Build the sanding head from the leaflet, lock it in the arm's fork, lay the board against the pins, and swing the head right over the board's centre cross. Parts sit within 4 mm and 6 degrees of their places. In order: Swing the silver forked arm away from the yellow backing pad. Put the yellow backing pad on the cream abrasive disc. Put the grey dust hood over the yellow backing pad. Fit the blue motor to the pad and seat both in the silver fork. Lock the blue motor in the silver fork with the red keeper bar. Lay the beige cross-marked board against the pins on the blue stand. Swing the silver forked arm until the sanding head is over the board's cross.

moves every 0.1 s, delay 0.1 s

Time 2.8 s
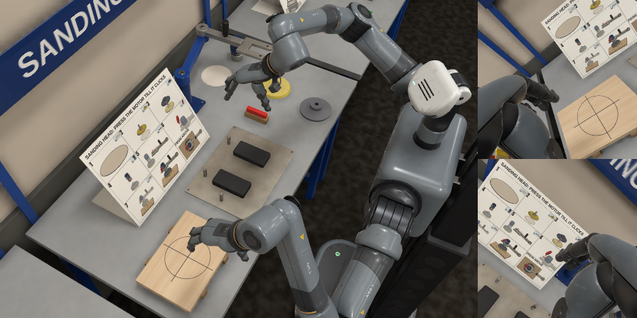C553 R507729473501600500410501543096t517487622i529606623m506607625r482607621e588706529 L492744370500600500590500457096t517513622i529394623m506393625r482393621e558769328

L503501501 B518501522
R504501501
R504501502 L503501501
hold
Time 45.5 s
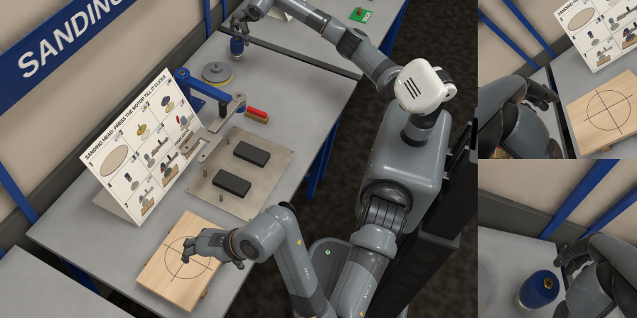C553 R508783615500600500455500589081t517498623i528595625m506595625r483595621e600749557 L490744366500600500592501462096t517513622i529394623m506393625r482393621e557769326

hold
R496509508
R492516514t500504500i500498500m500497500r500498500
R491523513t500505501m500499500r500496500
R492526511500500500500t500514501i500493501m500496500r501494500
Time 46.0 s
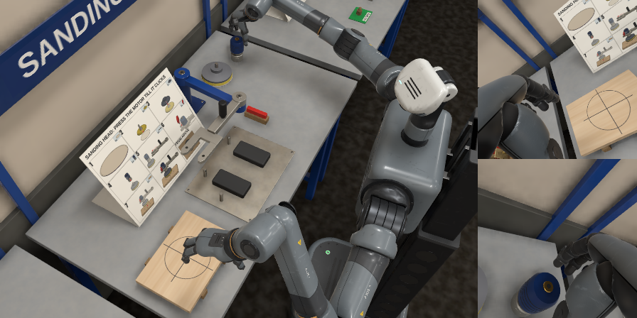C553 R506786618500600500455500589080t517499623i528595625m506595625r483595621e596748556 L490744366499600500592501462096t517513622i529394623m506393625r482393621e557769326

R496526507t500504500i500496500m500496500r500497500
R499524502t500507500i499492500m500491500r500496500
R501520500t500501499i499493499m500495500r500496500
R500515500t500502500i500497500m500495500r500496500
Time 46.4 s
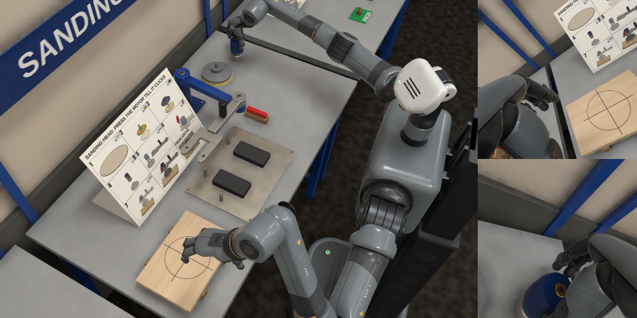C553 R504796621501600500455500589065t517508624i527588625m506589625r484590621e592750553 L490744366500600500592501462096t517513622i529394623m506393625r482393621e557769326

R500509500t500499500m500499500r500495500
Rt500512499i500493500m500495499
Rt500501500i500498500m500498500r500499500
Rt500504500i500497500m500497500r500495500
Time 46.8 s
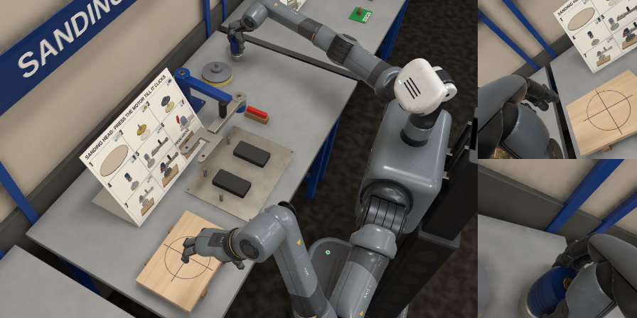C553 R504799621500600500455500589057t517511624i527583625m506585625r484584621e592751553 L490744366500600500592501462096t517513622i529394623m506393625r482393621e557769326

Rt501513498i499492499m500494499r501493500
R500503500t502527495i499485498m500491499
Rt502530493i499483497m500490498
Rt503531492i498481497m500487498
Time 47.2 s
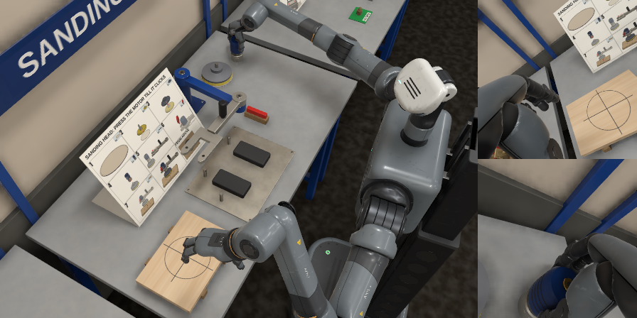C553 R504799621500600500455500589049t517516623i527580625m506582624r485578621e592751553 L490744366500600500592501462096t517513622i529394623m506393625r482393621e557769326

Rt503531492i498480497r500496500
hold
Rt503529493i499482497
Rt503526494i499483497m500488498
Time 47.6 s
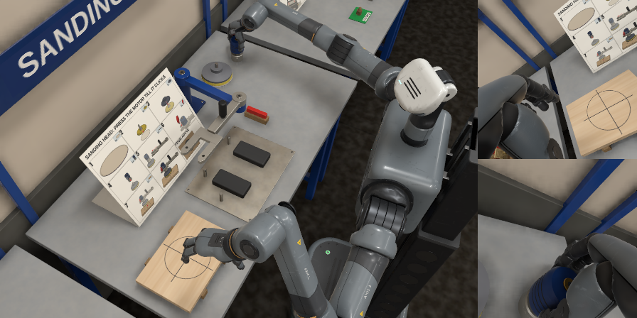C553 R504799621500600500455500589048t516517624i527580625m506581625r485574621e592751553 L490744366500600500592501462096t517513622i529394623m506393625r482393621e557769326

R500501500t503522495i499486498m500490498
R498492497500499500500t503520496i499487498
R495481493500498500500t503519496i499488498m500491498
R487473482500494500500t503519497
R479471471500490500500t502518497i499489499
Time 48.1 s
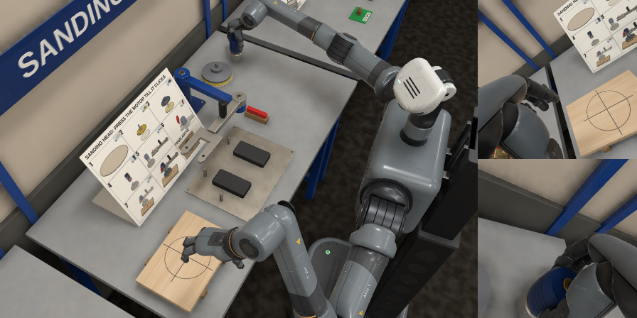C553 R503795620501600500454500589048t517516624i527580625m506581625r485573621e592750554 L490744366500600500592500462096t517513622i529394623m506393625r482393621e557769326

R474470466500489501500t502520497i499488499
R475472466500489500500t502521496i499488498
R475475466500488500500e485495492
R475480467499488500500e485495490
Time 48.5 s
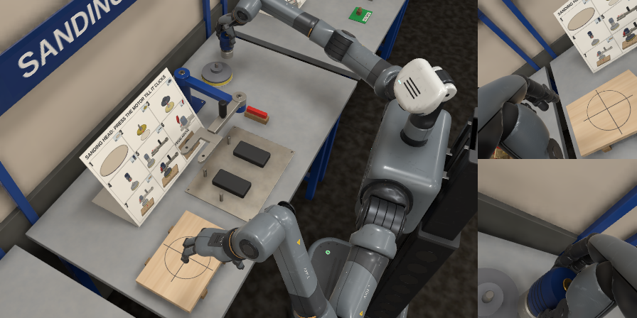C553 R493783607500600500441500581048t517516624i527579625m506581625r485573621e589746552 L490744366500600500592500462096t517513622i529394623m506393625r482393621e557769326

R481496474500491500500
R488509483500495500500t502522495i499487498
R495511492t502523495m500491498
R499505498500499501500
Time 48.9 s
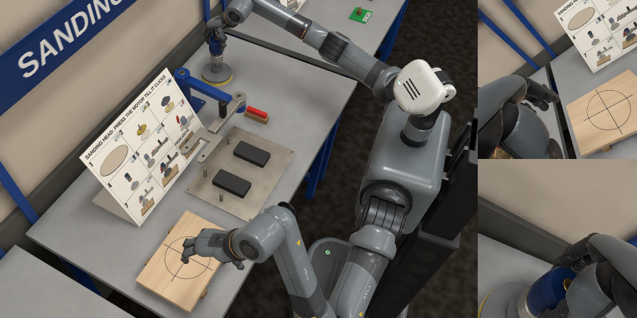C553 R484779595501600500430501572048t517516624i527579625m506581625r485573621e584746549 L490744366500600500592500462096t517513622i529394623m506393625r482393621e557769326

Ri499486498m500490498
R501500499500500500500
R501501499
hold
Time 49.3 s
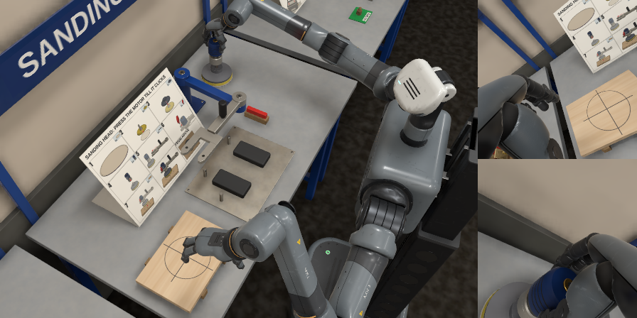C553 R483780595500600500430500571048t517516623i527579625m506581625r485573621e584747549 L490744366500600500592501462096t517513622i529394623m506393625r482393621e557769326

R502507500
R503512500
R502513500
R501511500501500500500
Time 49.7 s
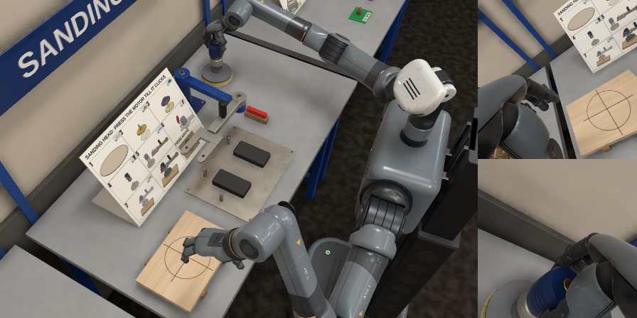C553 R484783595501600500430501571048t517516623i527579625m506581625r485573621e585748549 L490744366500600500592500462096t517513622i529394623m506393625r482393621e557769326

R501511499
R501511499
R500510500
R501511500
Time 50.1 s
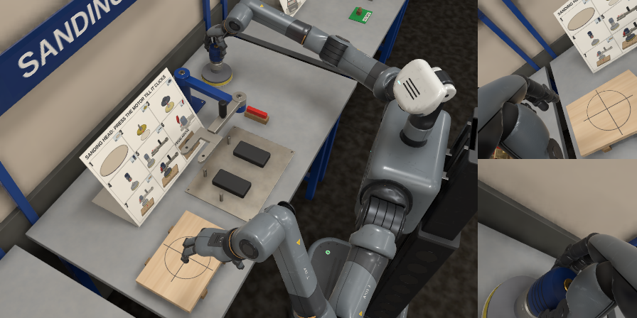C553 R484787595501600501430500571048t517516623i527579625m506581625r485573621e585750549 L490744366500600500592500462096t517513622i529394623m506393625r482393621e557769326

hold
hold
R501510501
hold
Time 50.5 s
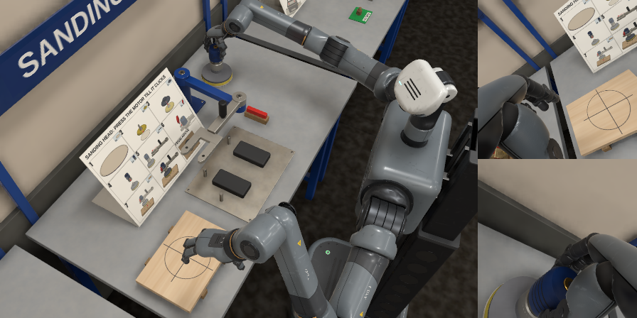C553 R484788595500600501430499571048t517516623i527580625m506581624r485573621e585750549 L490744365499600500592501462096t517513622i529394623m506393625r482393621e557769326

R501508501
R501502501
R501494500
R501487500
R500479499
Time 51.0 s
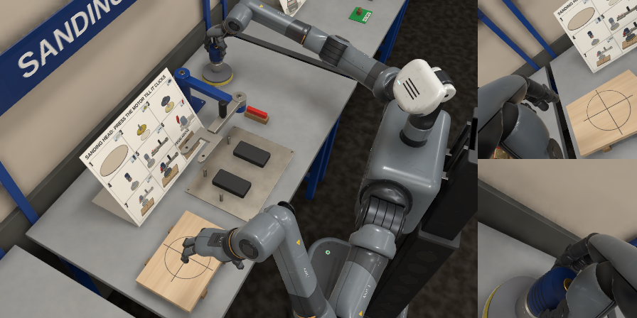C553 R484787595501600500430501571048t517516623i527580625m506581625r485573621e585750549 L490744366500600500592500462096t517513622i529394623m506393625r482393621e557769326

R501475498
R501473498
R501467499
R501463500
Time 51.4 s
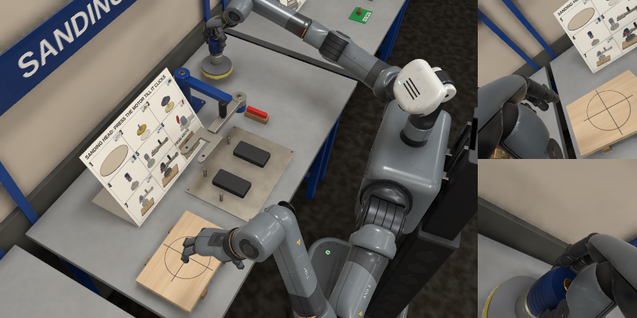C553 R484776595501600500430500571048t517516623i527580625m506581625r485573621e584745549 L490744366500600500592500462096t517513622i529394623m506393625r482393621e557769326

R501466500t503522496i499487498
R501474499
R501486499
hold
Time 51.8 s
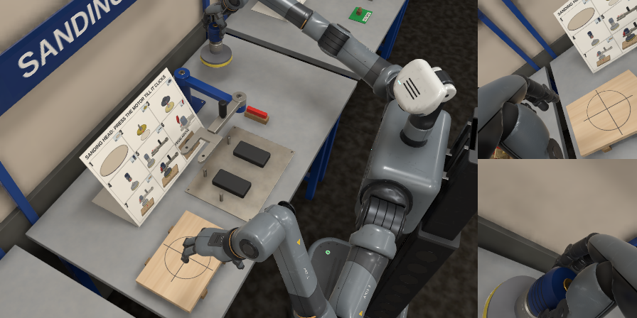C553 R484763595501600500430500571048t517516623i527580625m506581625r485573621e582737548 L490744366500600500592501462096t517513622i529394623m506393625r482393621e557769326

hold
hold
hold
hold
R514499485500499500500e518516512
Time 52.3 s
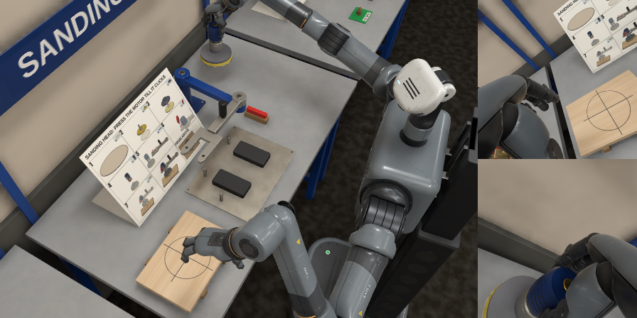C553 R484763595501600500430500571048t517516623i527580625m506581625r485573621e582737548 L490744366500600500592500462096t517513622i529394623m506393625r482393621e557769326

R528499471500498500500e535524523
R537499464500497500500
R539499460499497500500
R539500458499497500500
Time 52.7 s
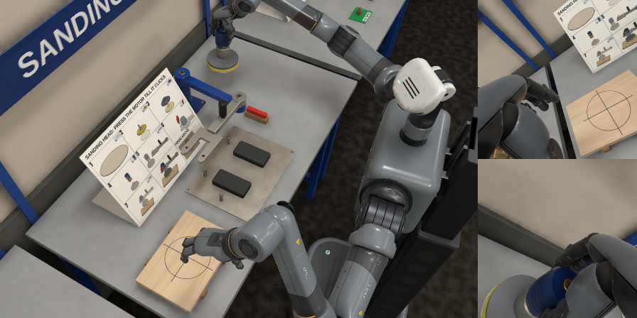C553 R493762585500600501428500569048t517516624i527580625m506581625r485573621e594744555 L490744366500600500592500462096t517513622i529394623m506393625r482393621e557769326

R538500458499497499500t501521496m500491498
R538500459499497499500e533504509
R539500459499497499500e531503507
R539500460499497499500e528500505
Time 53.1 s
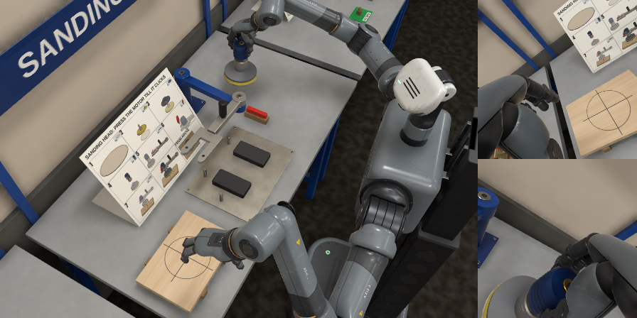C553 R509762567500600501425499566048t517516623i527579625m506581625r485573621e611747561 L490744366500600500592500462096t517513622i529394623m506393625r482393621e557769326

R539499460499497499500
R538499459499497499500
R538500459499497499500
R538500459499497499500
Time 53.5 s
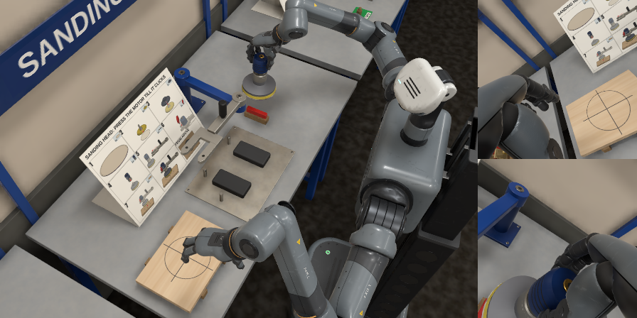C553 R526762550500600501422500563048t516516623i527579625m506581625r485573621e624746563 L490744366500600500592500462096t517513622i529394623m506393625r482393621e557769326

R536500459500497499500
R529500455500497500500e504498500
R519500451499497500500
R504501449499496499500
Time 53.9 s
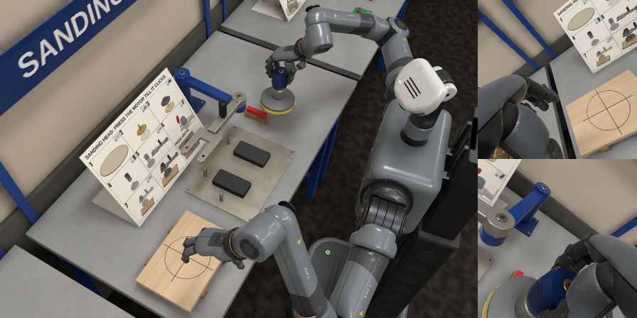C553 R540762531500600501419499559048t516516623i527579625m506581625r485573621e631743563 L490744366500600500592500462096t517513622i529394623m506393625r482393621e557769326

R489500449499496499500e450494497
R479500449499496500500e444484492
R475500450500496500500e445480488 Le501500500
R475501451500496500500e448477484
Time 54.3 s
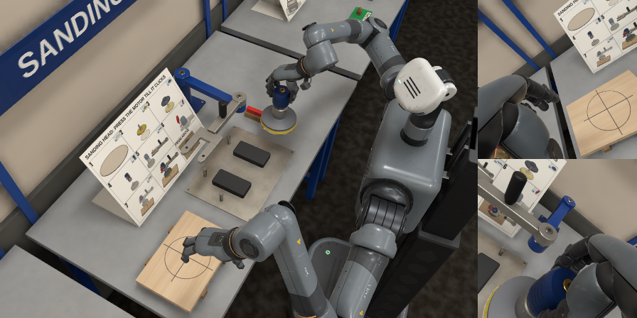C553 R537762509500600500416500554048t516516623i527579625m506581625r485573621e612741561 L490744366500600500592501462096t517513622i529394623m506393625r482393621e557769326

R474500452499496500500e451475479
R473499452499496501500e452482475
R474500453500496501500e456483472
R474501452500497501500e458486468
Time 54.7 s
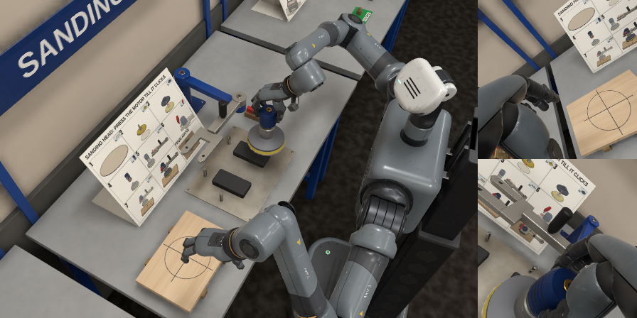C553 R525762488501600500413500549048t516516623i527579625m506581625r485573621e589732552 L490744366499600500592501462096t517513622i529394623m506393625r482393621e557769326

R473500453499497501500
R471500453499497501500
R470501455499497501500t503521496
R469502456
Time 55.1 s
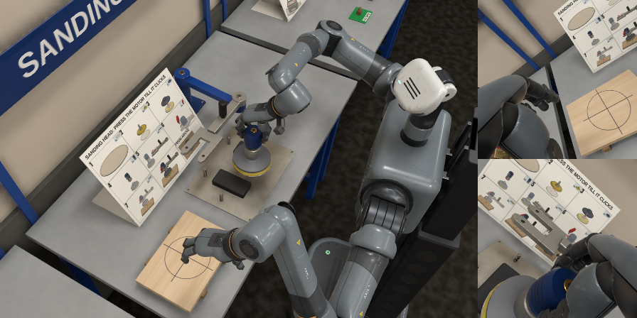C553 R513762467500600501411500545048t516516623i527579625m506581625r485573621e571728537 L490744366500600500592500462096t517513622i529394623m506393625r482393621e557769326

R467503457499498501500
R465503459
R463504461e480502453
R460504464
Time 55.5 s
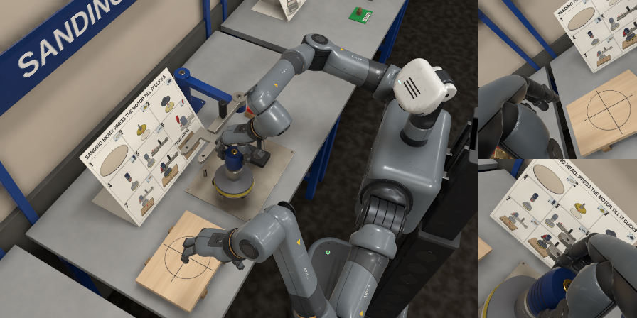C553 R498763449501600501409500542048t517516624i527579625m506581625r485573621e560726518 L490744366500600500592500462096t517513622i529394623m506393625r482393621e557769326

R457504471
R457502490
R459502509
R463501525
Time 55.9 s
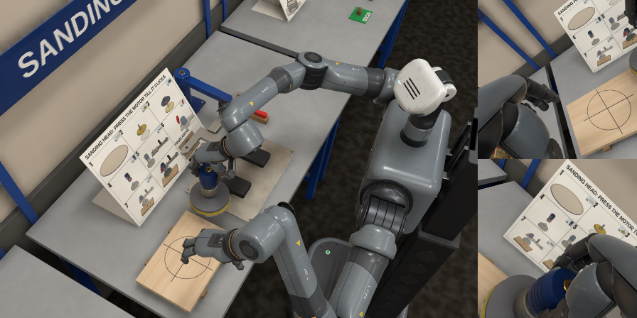C553 R480765437501600501409500542048t517516624i527579625m506581625r485573621e554727499 L490744365500600500592500462096t517513622i529394623m506393625r482393621e557769326

R469500533
R474500534
R479500528
R488500516
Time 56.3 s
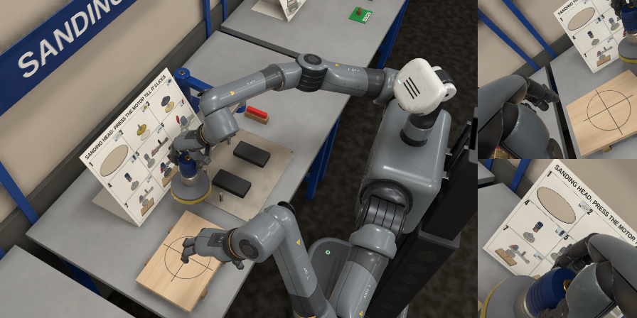C553 R466765449500600500409500542048t517516624i527579625m506581625r485573621e554727499 L490744366500600500592500462096t517513622i529394623m506393625r482393621e557769326

hold
hold
hold
hold
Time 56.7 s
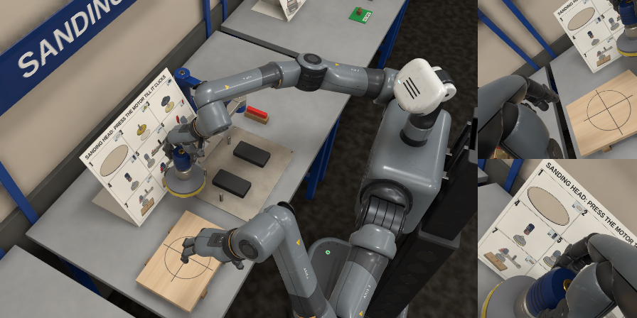C553 R463765453500600500409500542048t517516624i527579625m506581625r485573621e554727500 L490744366500600500592500462096t517513622i529394623m506393625r482393621e557769326

hold
R502500501
hold
hold
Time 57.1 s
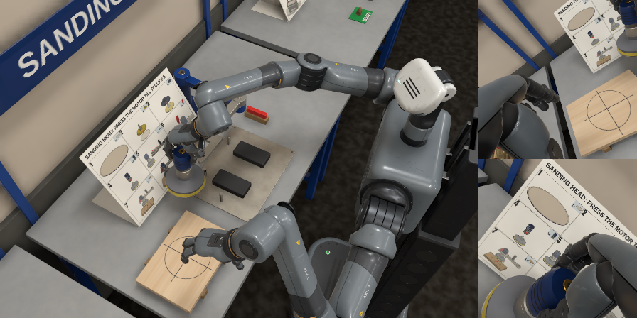C553 R463765453500600500409500542048t517516624i527579625m506581625r485573621e554727500 L490744366500600500592500462096t517513622i529394623m506393625r482393621e557769326

hold
hold
R507499505502500499500
R513498511503500499500
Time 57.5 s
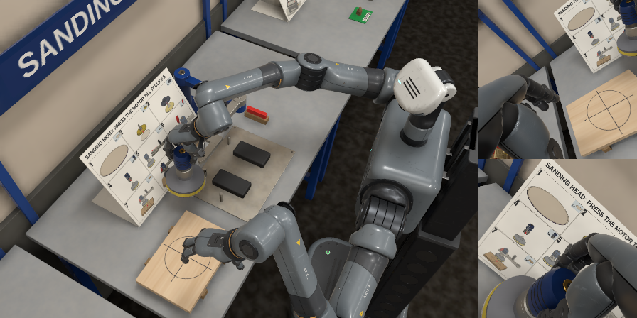C553 R463765454500600500409500542048t517516624i527579625m506581625r485573621e555727500 L490744366500600500592500462096t517513622i529394623m506393625r482393621e557769326

R514499515
R513500517
R512500519e505504522
R513500520
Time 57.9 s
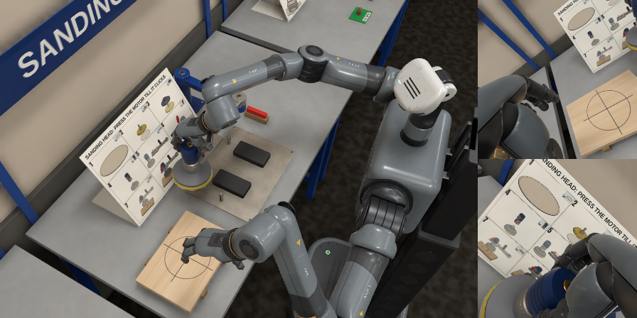C553 R469765460500600502409499542048t517516624i527579625m506581625r485573621e556727508 L490744366500600500592500462096t517513622i529394623m506393625r482393621e557769326

R514499521
R514499521t501522496m500490498
R512499517
R509499512
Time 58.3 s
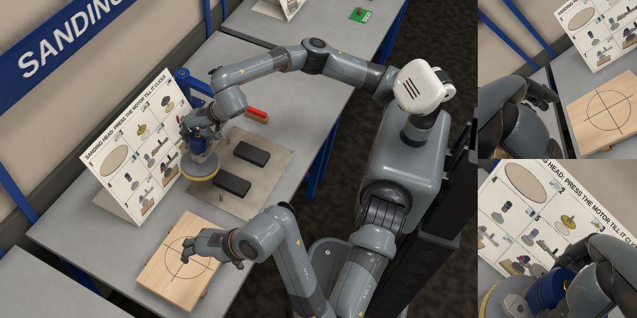C553 R474765469500600502409499542048t517516624i527579625m506581625r485573621e560729519 L490744366500600500592500462096t517513622i529394623m506393625r482393621e557769326

R506501508
R504503505
R503502503
hold
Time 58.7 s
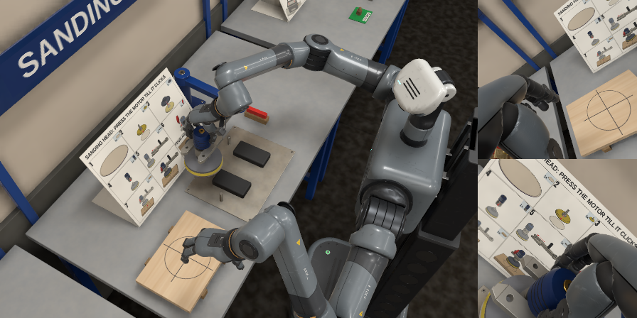C553 R476765472501600502409500542048t517516624i527579625m506581625r485573621e562729524 L490744366500600500592500462096t517513622i529394623m506393625r482393621e557769326

hold
hold
R501503501t501516497i500491499m500493498
R501502500t500505500i500497500m500497500
Rt500499500i500501500m500501500r500501500
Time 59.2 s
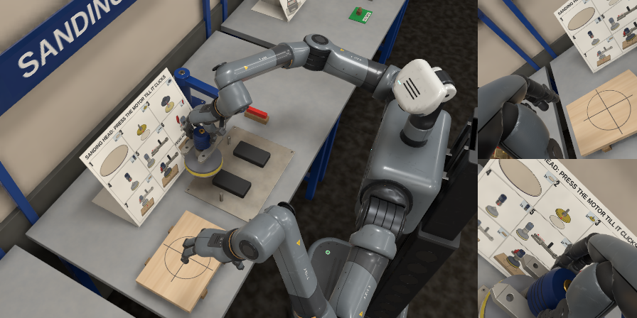C553 R476766472501600502409500542049t517515624i527580625m506581625r485573621e562729524 L490744366500600500592500462096t517513622i529394623m506393625r482393621e557769326

R501497500t500499500i500501500m500501500r500502500
R501487500t500499500i500502500m500502500r500503500
R502477502i500501500m500501500r500502500
R508474510t500497500i500504500m500504500r500504500
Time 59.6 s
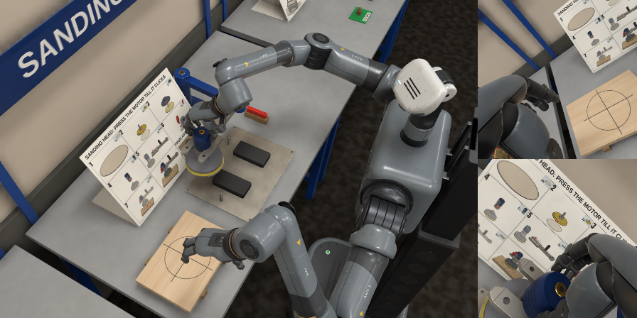C553 R476761472501600502409500542053t517513624i527582625m506583625r485576621e562728523 L490744366500600500592501462096t517513622i529394623m506393625r482393621e557769326

R515476519t500490500i501509500m500509500r499513500
R524484530t500485500i501514500m500514500r498519500
R529491538500499500500t500483500i502516500m500516500r498517500e525501536
R531494540t500486499i501512500m500513500r499513499e529504537
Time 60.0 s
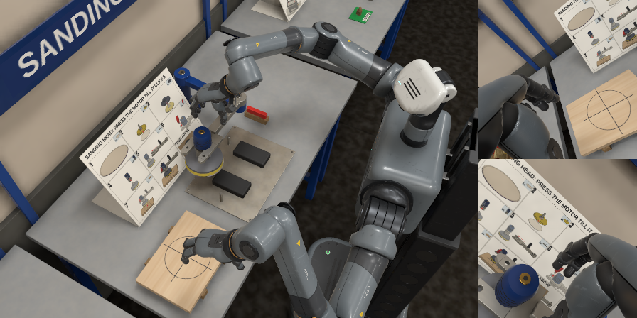C553 R484751482500600502409499542076t517501624i528594625m506594625r483591622e567723530 L490744365500600500592501462096t517513622i529394623m506393625r482393621e557769326

R531496540499499499500m500506500r499509499e532504535
R532499539
R531502540
R531508540
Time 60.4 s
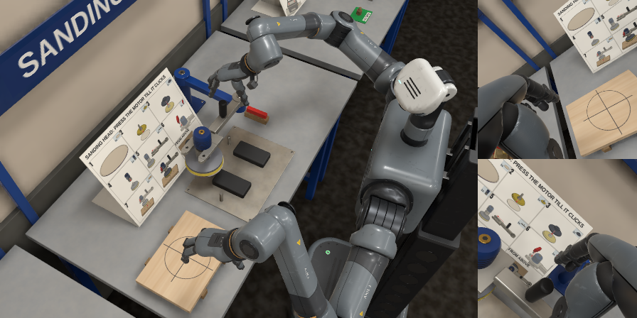C553 R498748499500600501409499541095t517491623i529601625m506603625r482602621e582725546 L490744366500600500592501462096t517513622i529394623m506393625r482393621e557769326

R531515539499499499500
R529521537
R528524536
R526529533
